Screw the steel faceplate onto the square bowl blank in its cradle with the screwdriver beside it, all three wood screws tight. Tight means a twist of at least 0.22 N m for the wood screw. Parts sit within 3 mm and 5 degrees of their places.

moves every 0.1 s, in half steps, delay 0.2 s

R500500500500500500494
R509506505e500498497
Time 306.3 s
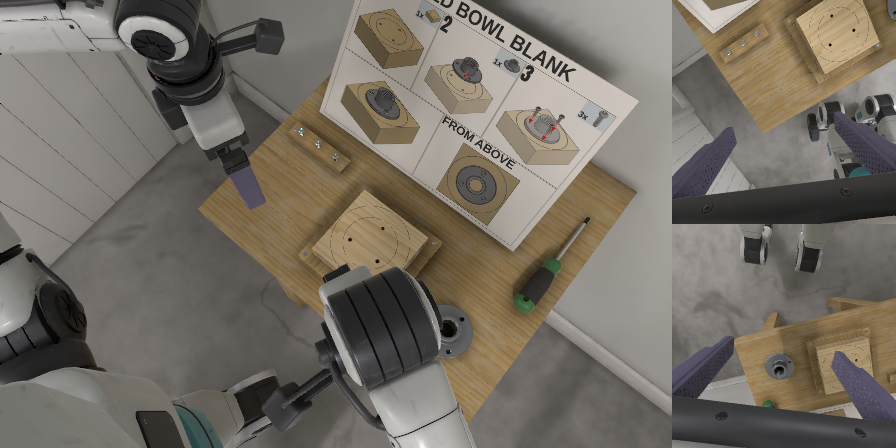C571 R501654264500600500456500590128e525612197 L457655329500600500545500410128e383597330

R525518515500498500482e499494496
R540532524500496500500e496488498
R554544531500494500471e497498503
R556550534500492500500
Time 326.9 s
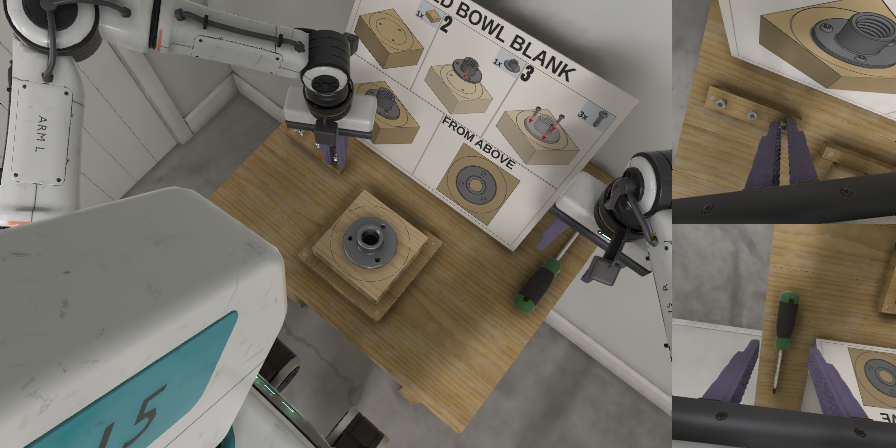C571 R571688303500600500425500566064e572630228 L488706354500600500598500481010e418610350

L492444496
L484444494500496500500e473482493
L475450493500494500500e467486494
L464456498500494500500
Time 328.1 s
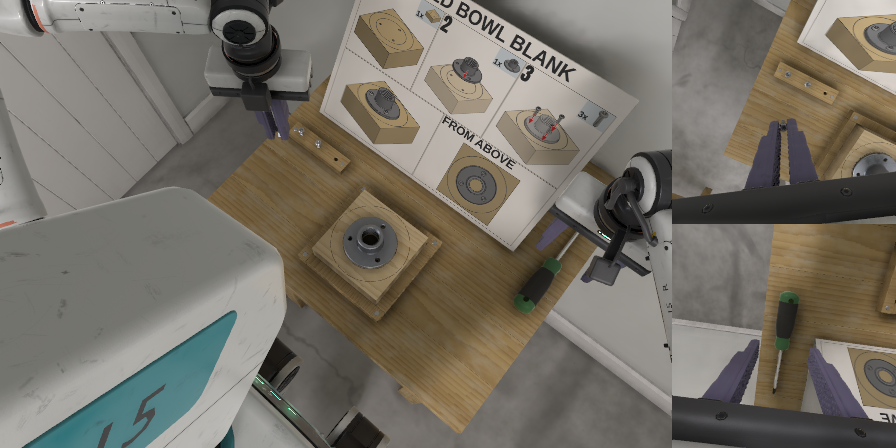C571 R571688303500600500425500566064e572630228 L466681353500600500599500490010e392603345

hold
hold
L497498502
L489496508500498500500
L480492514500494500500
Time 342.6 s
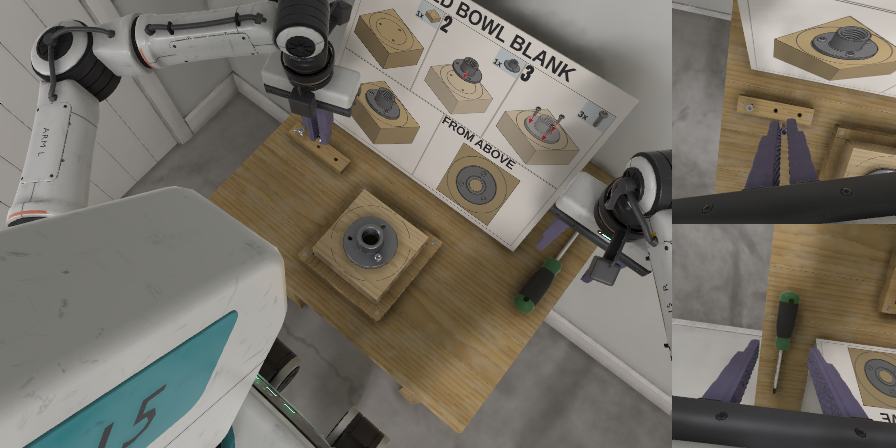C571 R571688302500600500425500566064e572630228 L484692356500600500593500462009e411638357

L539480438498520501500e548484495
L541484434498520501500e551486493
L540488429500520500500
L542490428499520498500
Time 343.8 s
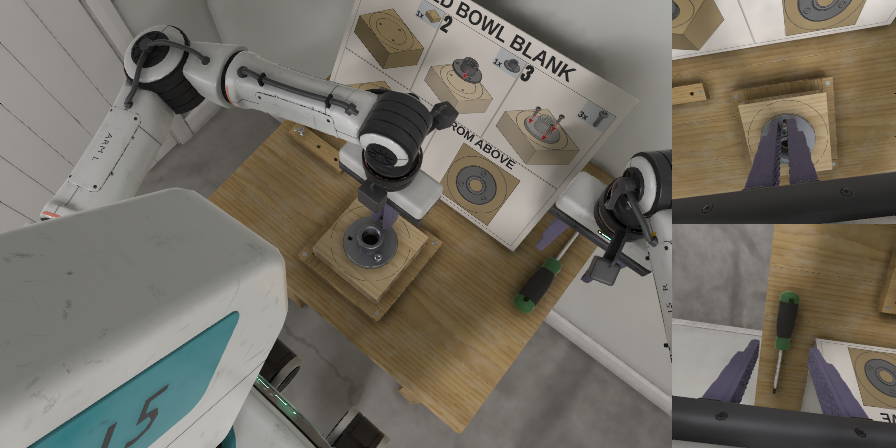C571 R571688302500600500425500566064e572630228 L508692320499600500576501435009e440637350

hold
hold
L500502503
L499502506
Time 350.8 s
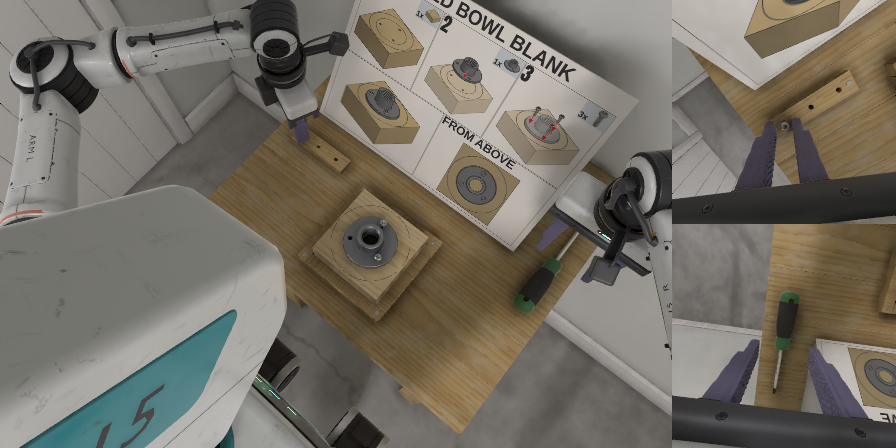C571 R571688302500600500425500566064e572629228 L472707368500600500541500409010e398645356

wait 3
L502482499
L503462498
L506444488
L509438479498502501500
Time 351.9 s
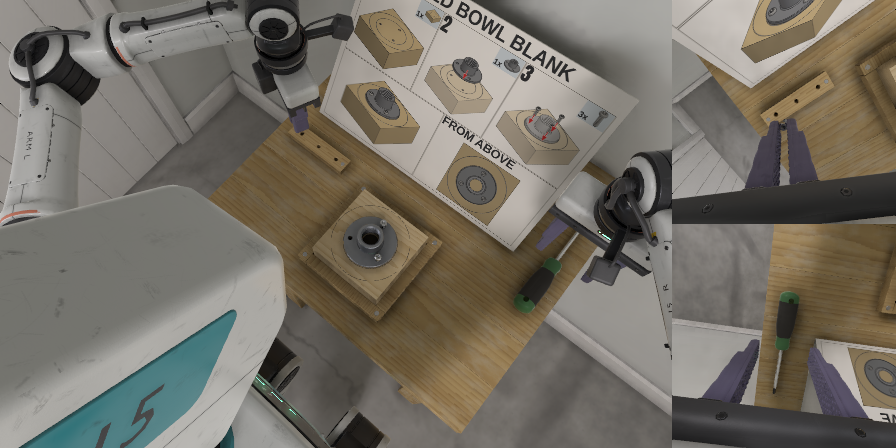C571 R571688302500600500425500566064e572629228 L475692362500600500537500407009e402639356

L516482430498530501500
L518486426498530501500
L521486423498530501500
L524484424500530500500e536476499
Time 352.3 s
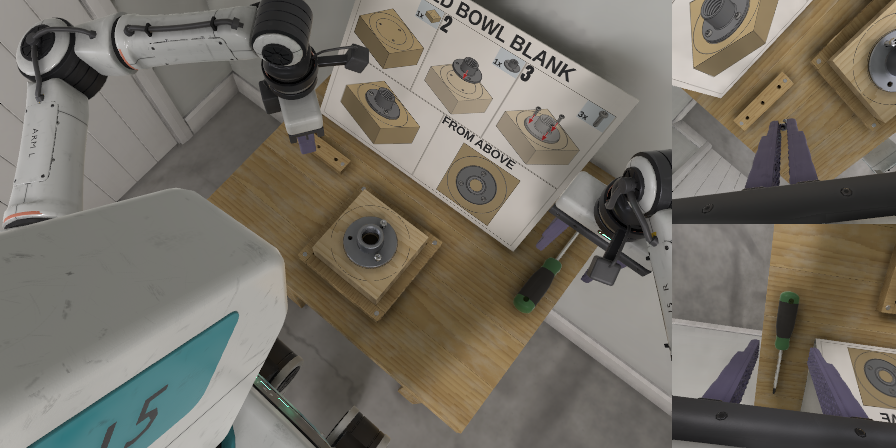C571 R571688302500600500425500566064e572629228 L478688350500600501521501402009e405638357

L525486425499528498500e536466496
L525490425497528500500e541474495
L527494431498528501500e548488495
L531502436500524500500
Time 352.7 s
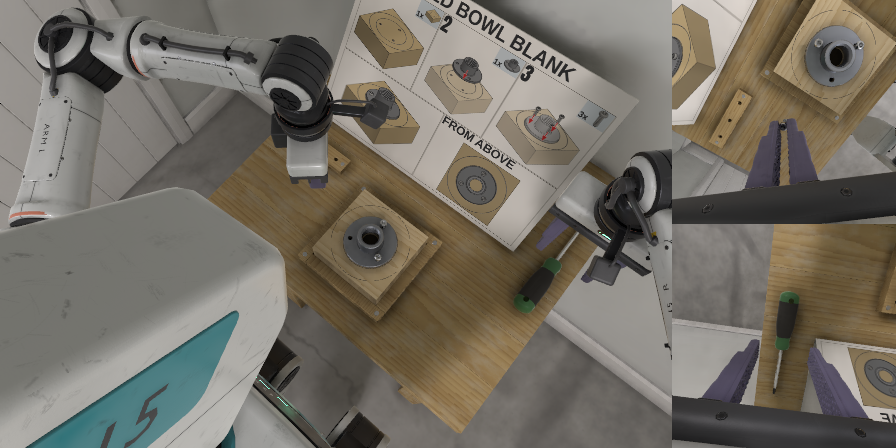C571 R571688302500600500425500566064e572629228 L484684331500600501495501400009e416632356

L536518447499514498500
L538534460
L524540478
L507536493
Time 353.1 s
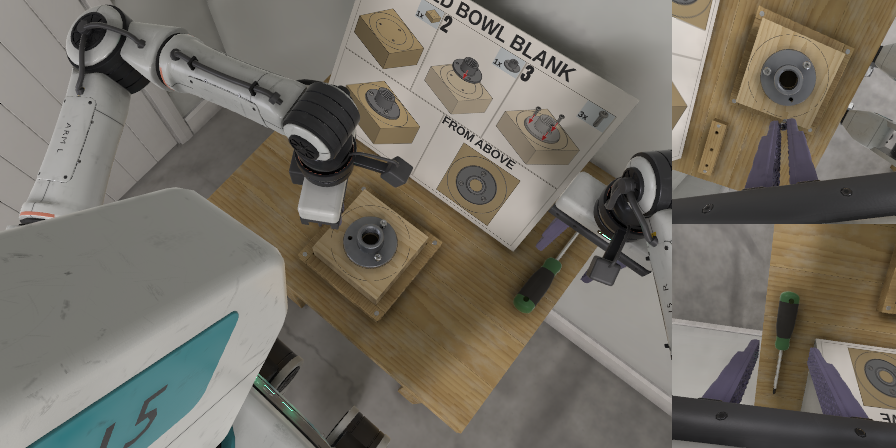C571 R571688302500600500425500566064e572629228 L491687318500600500481500402009e428633354

L499522498
hold
hold
hold
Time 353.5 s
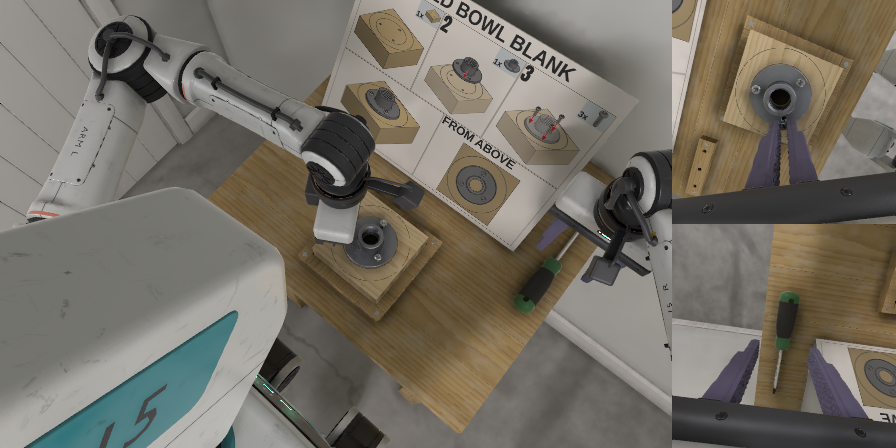C571 R571688303500600500425500566064e572629228 L493693316500600500481500402009e429636354

L501502502
L504504502
L504506502
L501506502
hold
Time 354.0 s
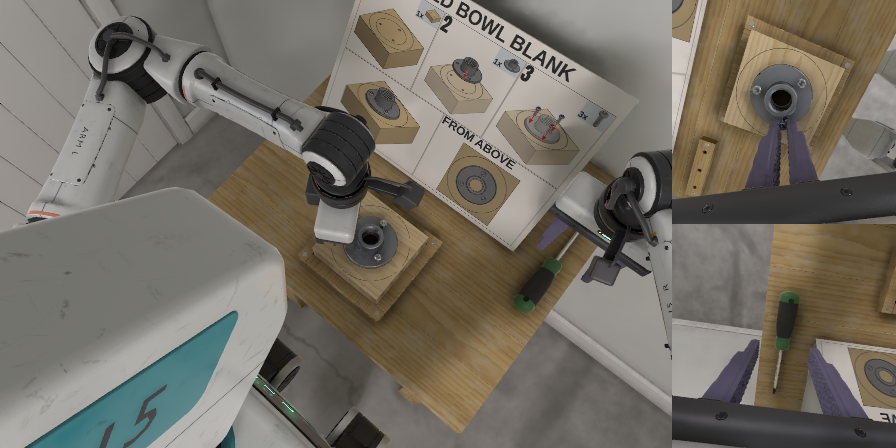C571 R571688302500600500425500566064e572629228 L493693316500600500481500402009e429636354

hold
hold
L500500497509500499500
L500500497516500498500
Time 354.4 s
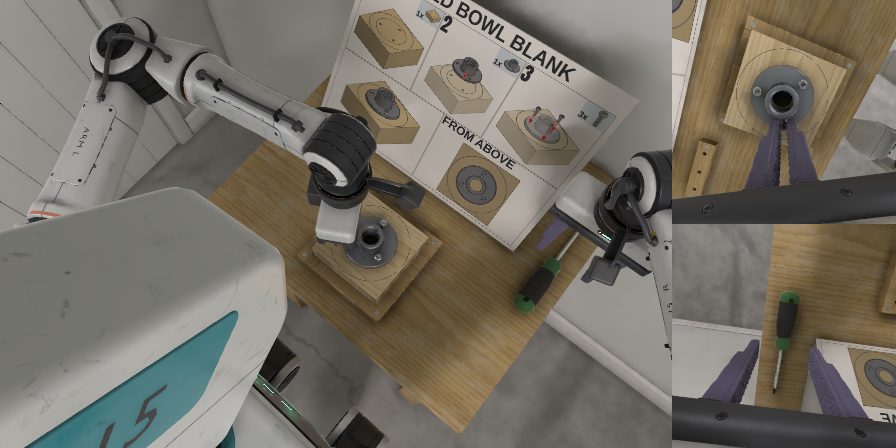C571 R571688302500600500425500566064e572629228 L493694316500600500481500402009e429636354

L500500497512500499500
L502502499
L500504500
L500504500
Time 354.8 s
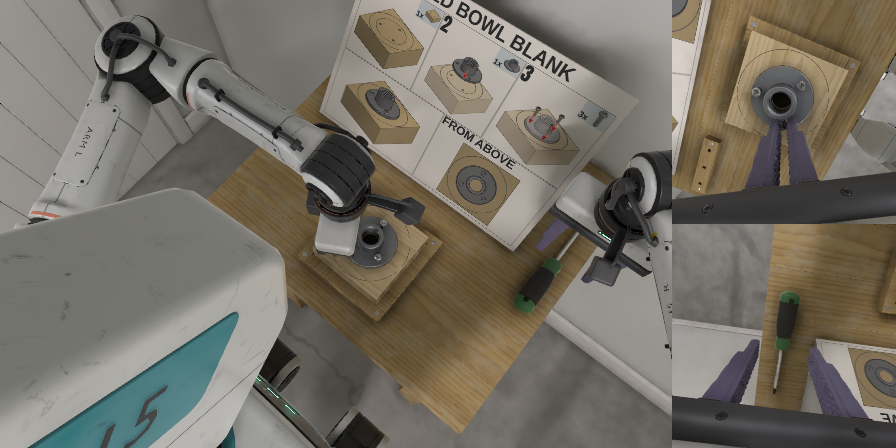C571 R571688302500600500425500566064e572629228 L493694316501600508481508402009e431635353

hold
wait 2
L500502500
L500504500
L500504500
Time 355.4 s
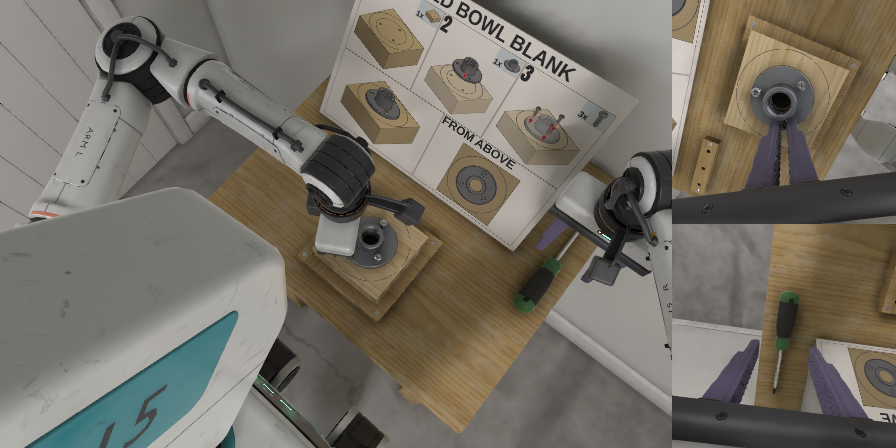C571 R571688302500600500425500566064e572629228 L493695316501600508481508402009e431635353

L500504500
L501502502
hold
hold
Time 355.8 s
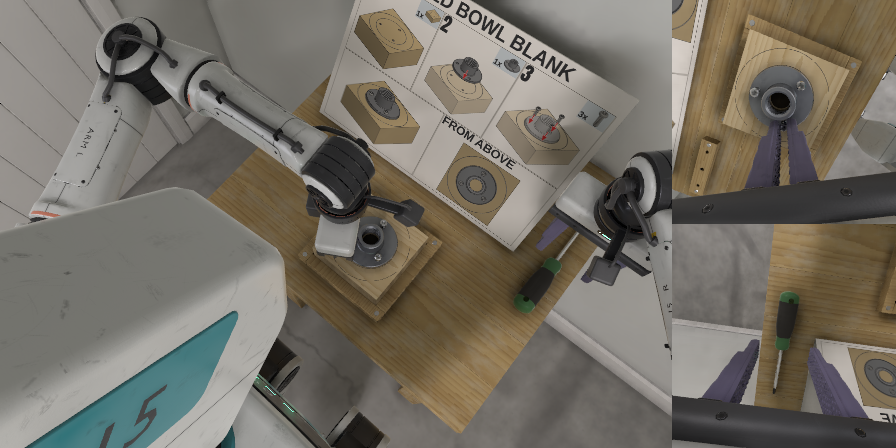C571 R571688302500600500425500566064e572629228 L493696316501600507481507402010e431635353

L501502502502500499515
L501502502502500499512
hold
hold
L499494498
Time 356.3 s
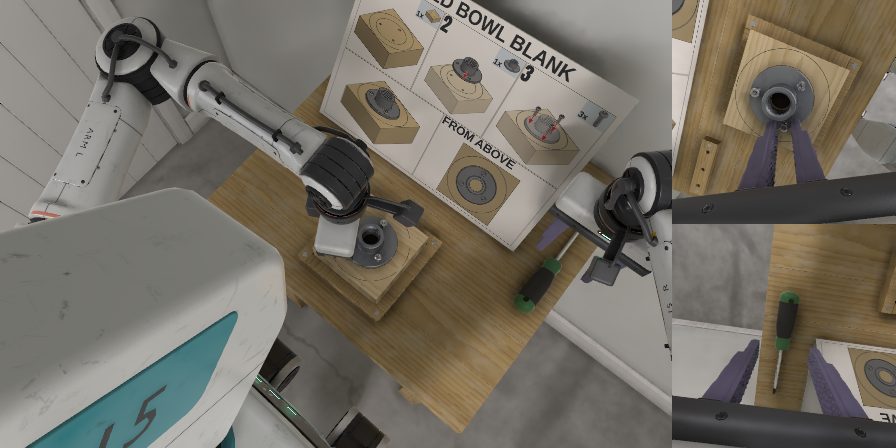C571 R571688303500600500425500566064e572629228 L493696316502600508481508402025e431636354

L499482498
L502468499
L502454499
L499460498
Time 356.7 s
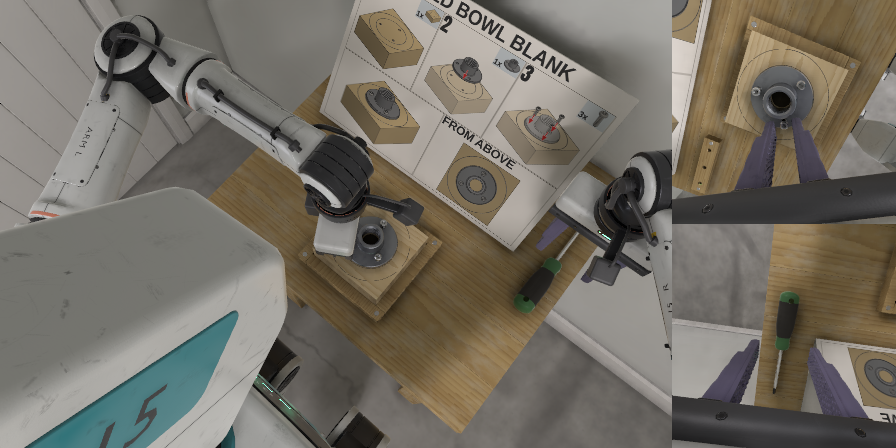C571 R571688303500600500425500566064e572629228 L493692316502600508481508402022e431634353

L499480498
hold
hold
R500502500 L500498500500492500500
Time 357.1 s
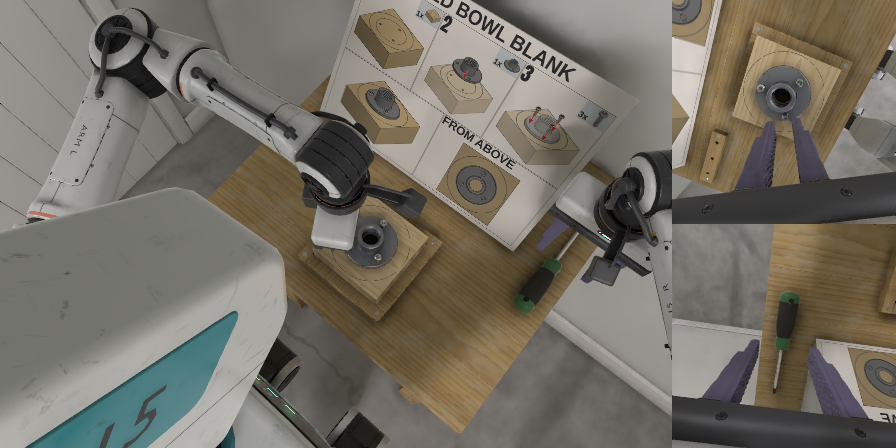C571 R571688302500600500425500566064e572629228 L493686315502600508481508402022e432631353

R498506501 L501494502500482500503e497486500
R500508500 L501488502499474498500
R500508500500500500497 L500482503499468498505
R500508500500500500497 L498482504499466498500
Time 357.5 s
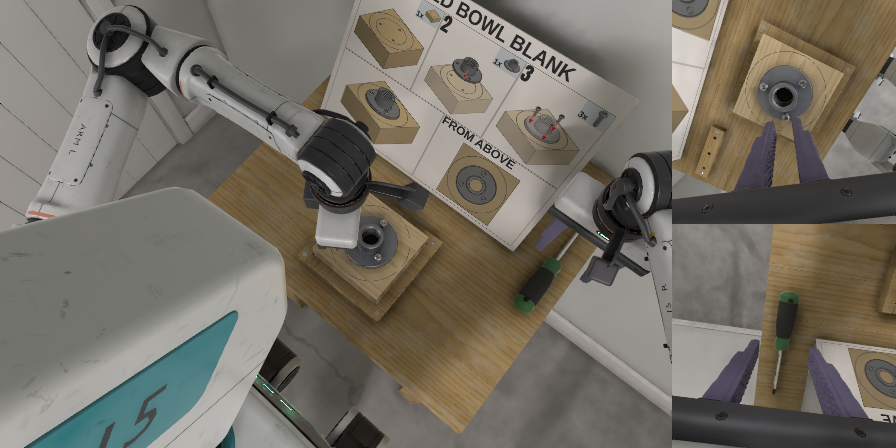C571 R571689303500600500425500566064e572630228 L493685316501600508493508401022e431629353

R500508500 L497482502499466498500
R500508500 L497484502500466500500
R500508500 L498484501500466500503
R500510500 L499484498499466498500
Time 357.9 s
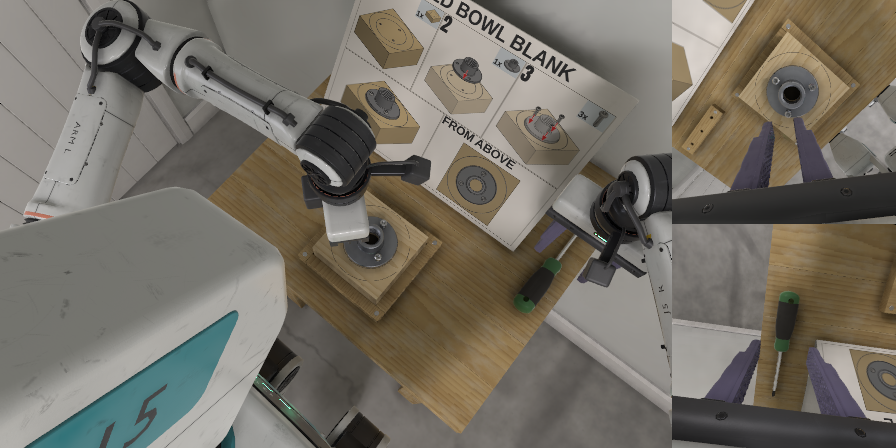C571 R571691303500600500425500566061e572630228 L493681316500600507520507402027e431626352

R502510499 L499482498499466498500e495476496
R502510499500500500497 L498484501499466498500e495472493
R500510500 L501484502499466498503
R498510501 L500486503499466498500
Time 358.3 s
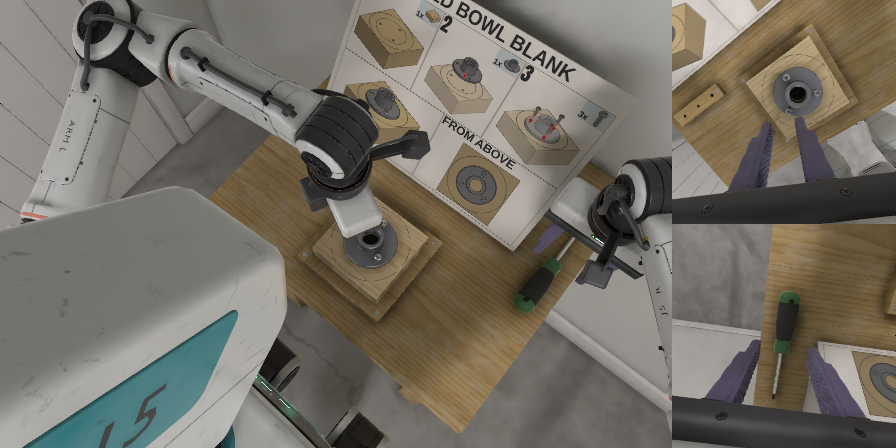C571 R571693303500600500425500566061e572631228 L493677316499600507545506411030e430622351

R500508500 L501484504500466500500
R500508500 L500484503500466500500
R502508499 L498484501499466498504
R500510500 L498482501499466498500
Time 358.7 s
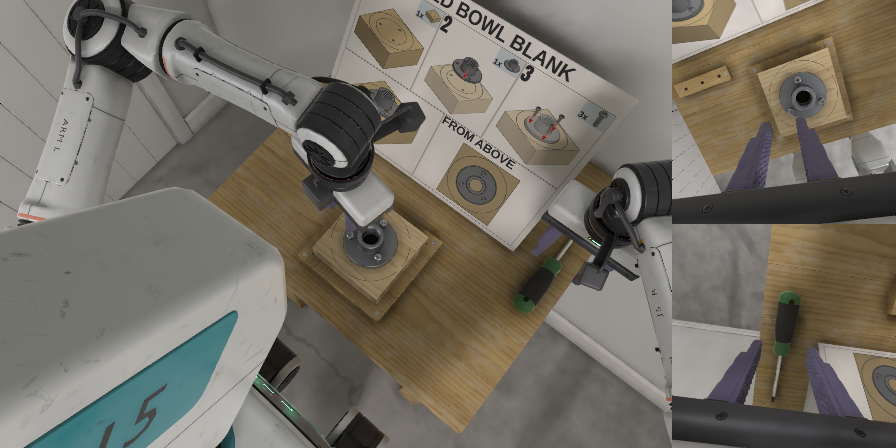C571 R571695303500600500425500566058e572632228 L493674317498600506567506426033e430619351

R500510500 L500482503499466498500
R500510500 L501484502499466498500
R501510502500500500496 L500482500500466500503
R501510502 L500482500500466500500
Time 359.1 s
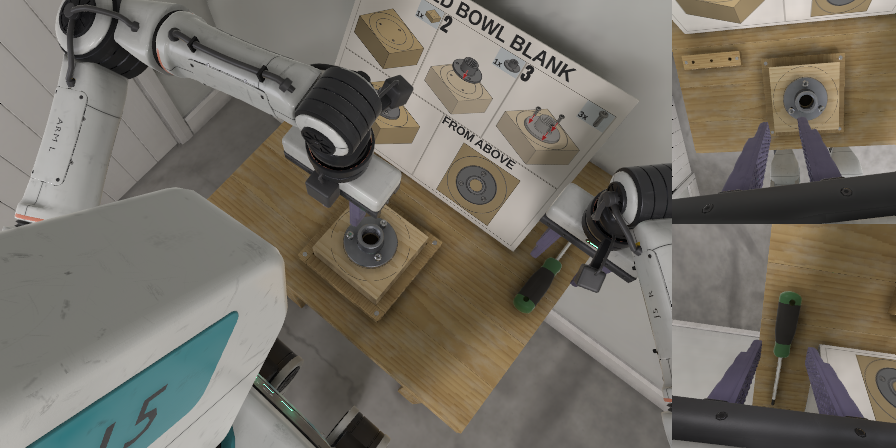C571 R571697303500600500425500566058e573633228 L492670317498600505584504446037e429617350

R503510500 L501484502499466498500
R503510500 L500484500499466498500
R503510500 L499482498499466498503e494480495
R501510502 L500482500499466498500
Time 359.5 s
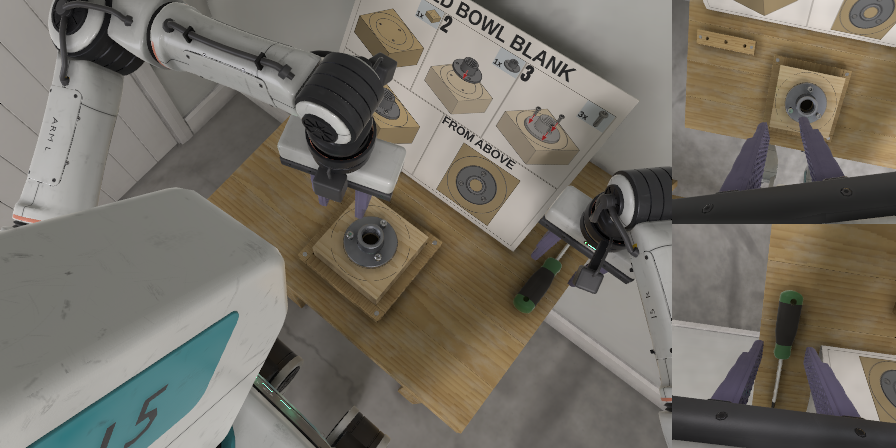C571 R572699303500600500425500566054e573634228 L492666317498600504595503470040e429614349

R501510502 L498482501499466498500
R501510502 L498484504500466500500
R501510502500500500497 L501484504500466500504
R500510500 L501484502499468498500
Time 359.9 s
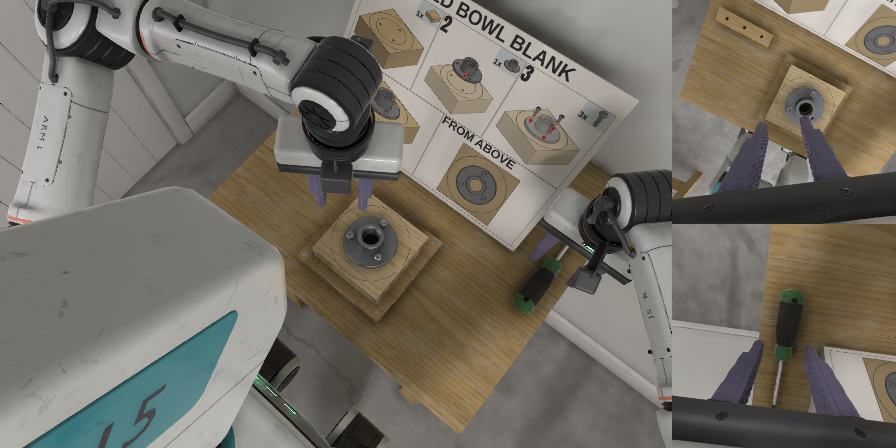C571 R572702303500600500425500566054e573635228 L492662318498600503600502496043e428610348

R500510500500500500496 L500482503499468498500
R502510499 L500482503500466497500
R502510499 L498484501499466498503
R502508499 L498484501500466500500
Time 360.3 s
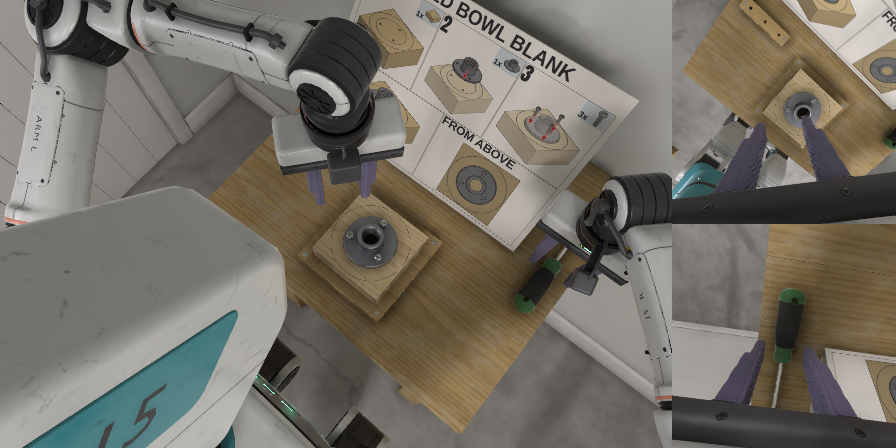C571 R572704303500600500425500566050e573636228 L492658318498600502597501522047e426608347

R500508500 L501482504500466500500e493480490
R500508500500500500497 L501482502499466498500e488472487
R501510502 L500482503499466498503e484468484
R501510502 L500482503499466498500e487472485
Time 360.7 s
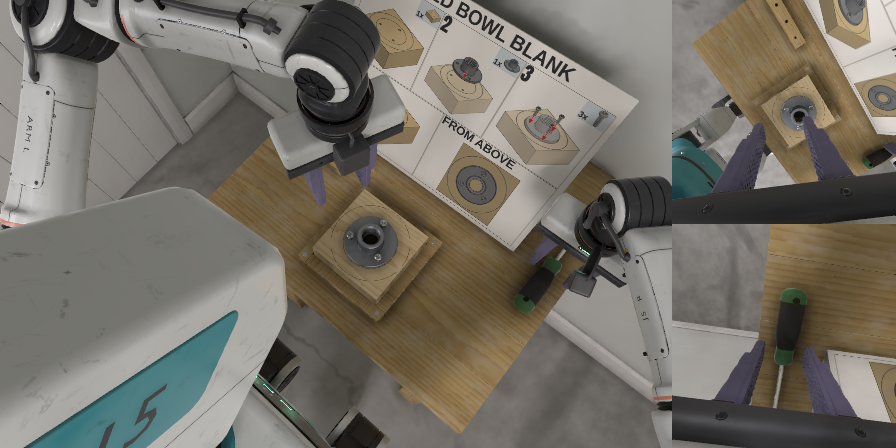C571 R572706303500600500425500566047e573637228 L492655319499600501588501547050e425604345

R500508500 L500484500499468498500e488474487
R500506500 L498486501502474499500e492480489
R500504500 L498490501502482499500e495488493
L500496500500492500500
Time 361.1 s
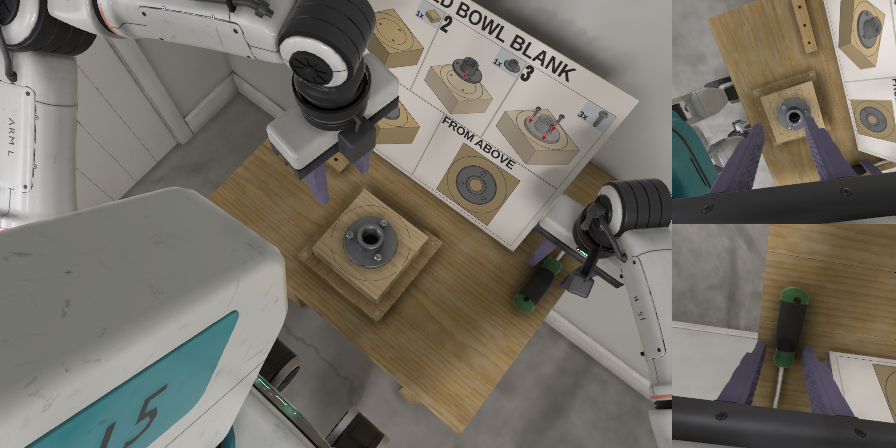C571 R573708303500600500424500566047e573638228 L492651319500600500574500567053e422598342

hold
L500500500500500500500
R500500500
R500502500500500500497
R500508500
R498514501
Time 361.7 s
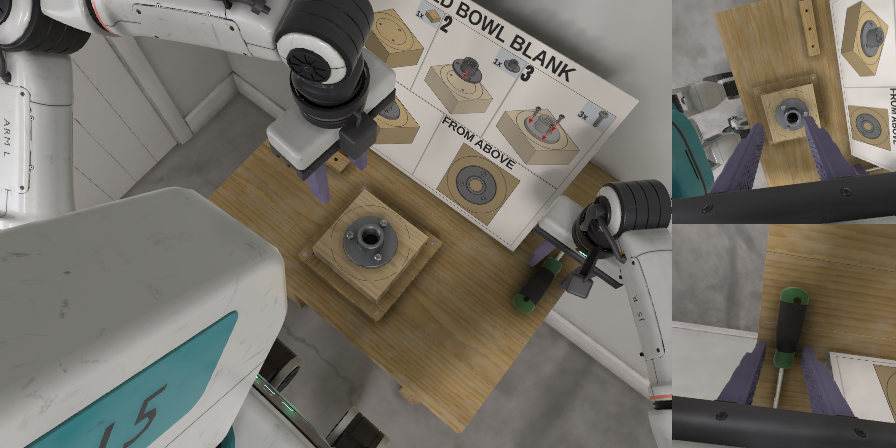C571 R573708303500600500424500566047e573638228 L492650319500600500572500570053e422597342

R500514500
R500510500500500500497
R500506500
hold
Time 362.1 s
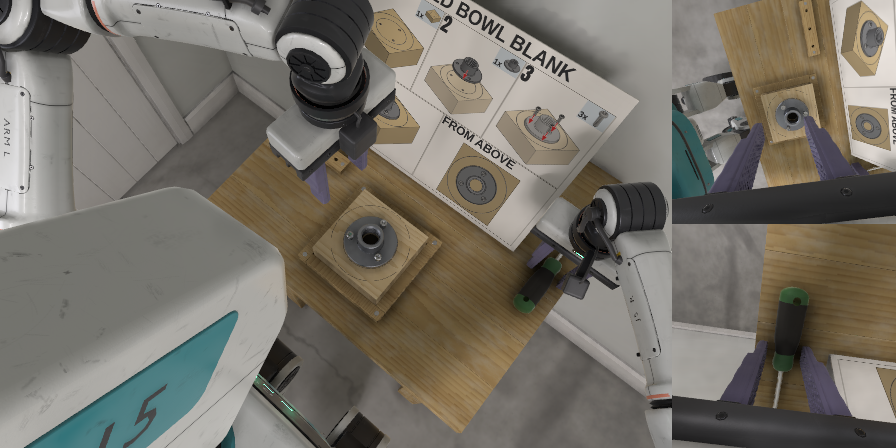C571 R573711303500600500425500566041e573639228 L492650319500600500572500570053e422597342

hold
R500500500502500499460
hold
hold
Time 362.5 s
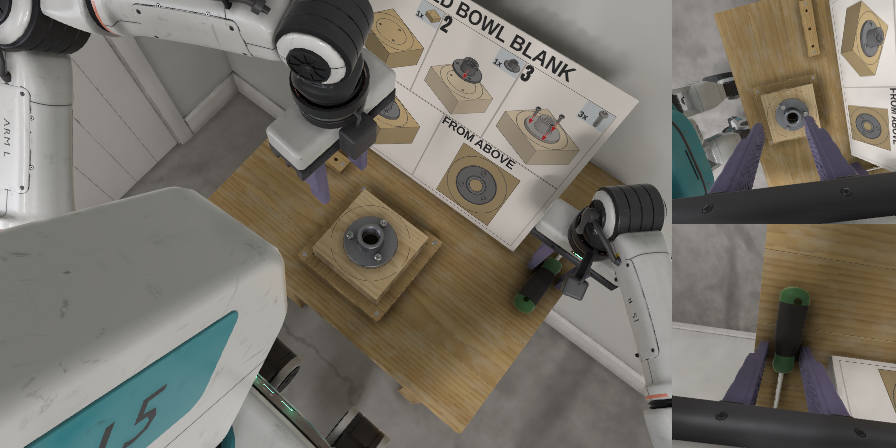C571 R572711303500600500424500566031e573640228 L492650319500600500572500570053e422597342

hold
hold
hold
R500488500
R500476500
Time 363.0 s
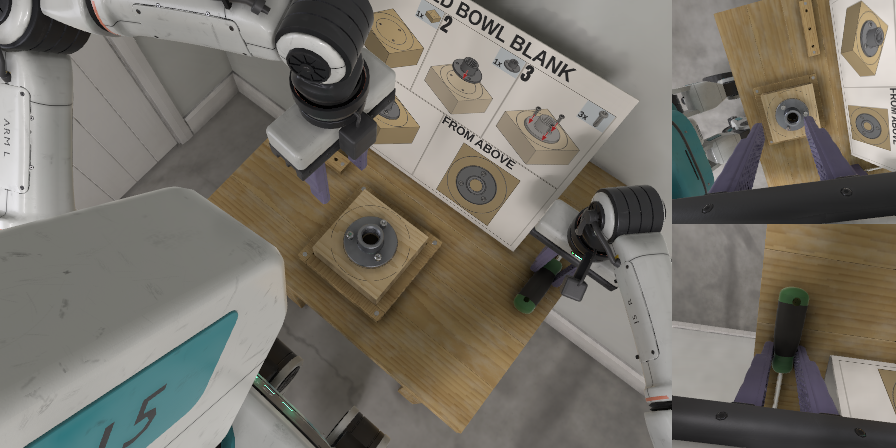C571 R572711303500600500425500566028e573640228 L492650319500600500572500570053e422597342

R498460497
R494454492
R494470495
R497490500
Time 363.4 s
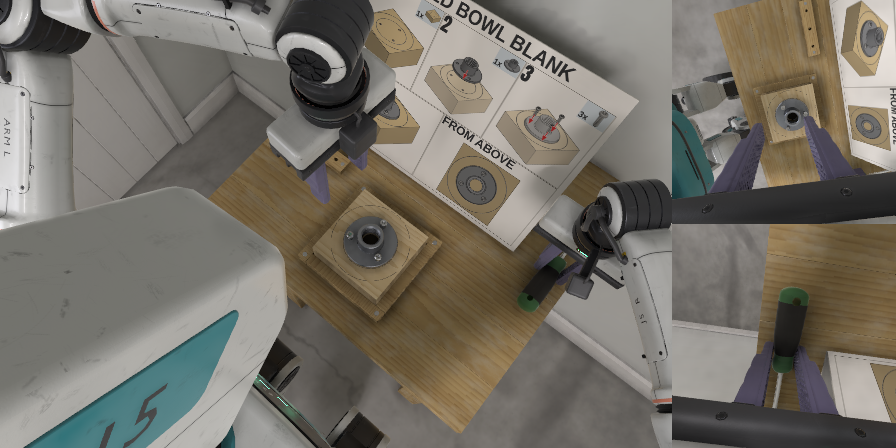C571 R572703302500600501425500566028e573636227 L492650319500600500572500570053e422597342

hold
hold
R495490496499506506500
R489478491499512513500
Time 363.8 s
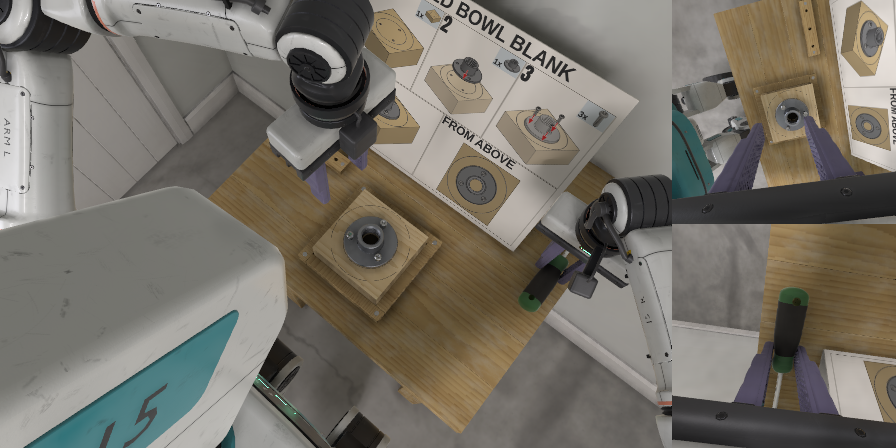C571 R572702302500600500425500566028e573636227 L492650319500600500572500570053e422597342

R483468487500516520500
R479462488499518526500
R476460487498520528500
R472462485498520528500
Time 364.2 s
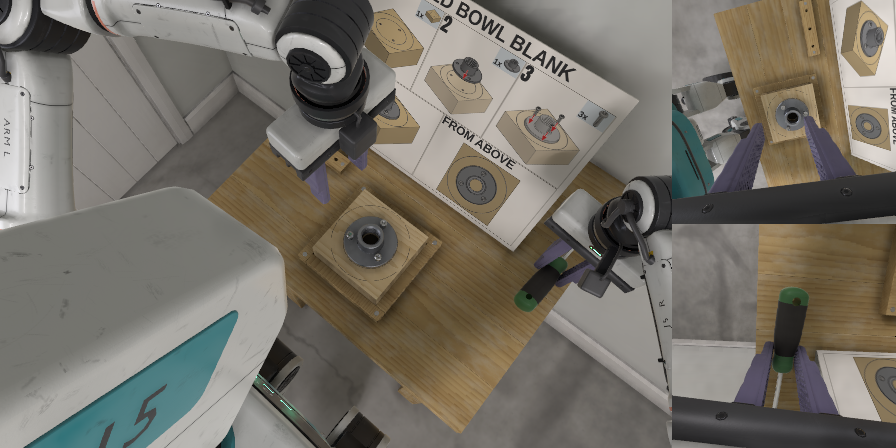C571 R568696300486599501433490574028e574635225 L492650319500600500572500570053e422597342

R471464487500520527500
R470466489500522527500
R470468489498522528500
R469470491498520528500
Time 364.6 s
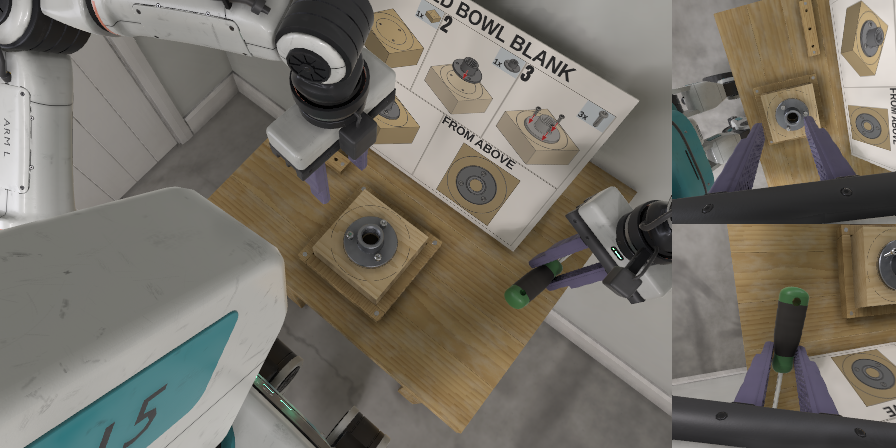C571 R562688297466594504450478583028e575635221 L492650319500600500572500570053e422597342

R465472493500520527500
R465472493500520527500
R464472494498520528500
R465474496498520528500
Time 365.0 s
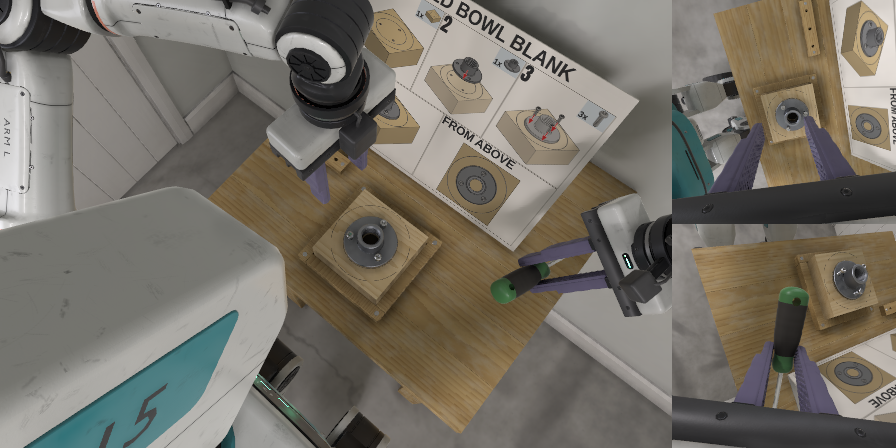C571 R554681296448585511469470590028e576638216 L492650319500600500572500570053e422597342

R463474497500520527500
R462474498500522527500
R463474500500522527500
R462472502498520528500
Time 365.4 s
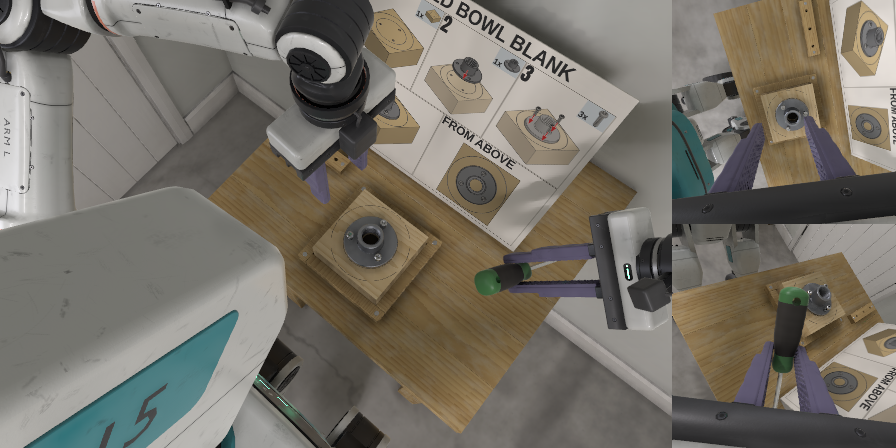C571 R546675295434572520491466594028e578641209 L492650319500600500572500570053e422597342

R462472505498520528500
R459472508500520527500
R457472509500520527500e500508463
R457474509500520527500
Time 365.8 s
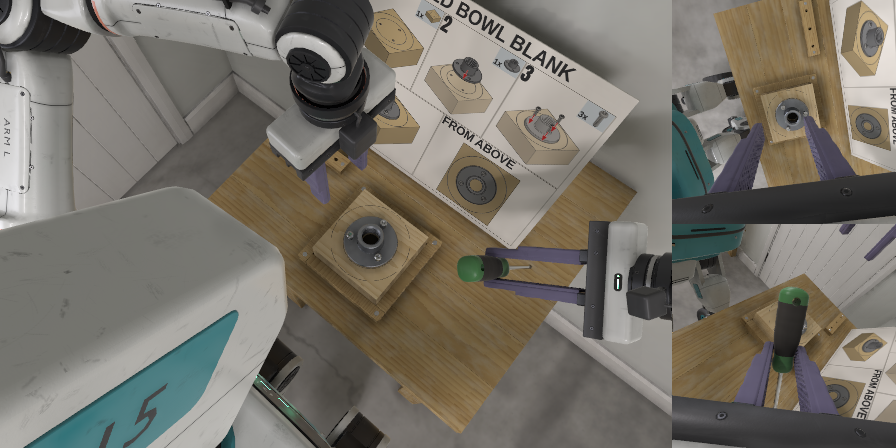C571 R537669296424558531513467594028e578644202 L492650319500600500572500570053e422597342

R457474509500520527500
R457476511500522527500
R455480513500522527500
R453482514501520529500
